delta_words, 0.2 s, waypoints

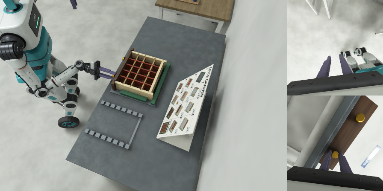R -193 970 718, 93 0 -35, 14 -91 39, 29. L -510 825 1261, 0 100 0, 8 0 -100, 34. Base. Camera 1021, 0 86 51, 100 0 0

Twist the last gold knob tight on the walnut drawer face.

R left 1 tipnear 1 open 16 L right 0 tipaway 0 B500500500
